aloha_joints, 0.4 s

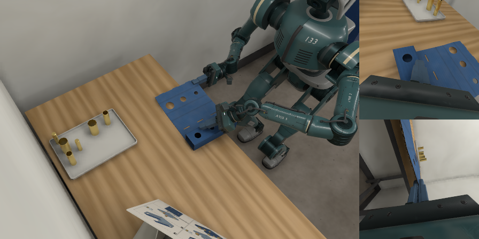R joints -10 26 -26 127 -54 -43 154, 464 -199 10, 100 -6 1, 0 7 100, 1. L joints 88 33 -96 97 49 -40 -129, 606 29 57, 67 -45 -59, -56 -83 0, 0. Torso joints 254. Base. Camera 1135 513 1099, -37 -44 -82, -80 60 4
[1.535, 0.578, -1.679, 1.694, 0.847, -0.703, -2.255, 0.00, -0.178, 0.451, -0.451, 2.224, -0.950, -0.743, 2.681, 0.01, 0.254, 0.000, 0.000, 0.000]

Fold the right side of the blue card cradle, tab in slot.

[1.529, 0.570, -1.692, 1.679, 0.865, -0.705, -2.266, 0.00, -0.135, 0.487, -0.484, 2.247, -0.912, -0.799, 2.528, 0.00, 0.253, 0.000, 0.000, 0.000]
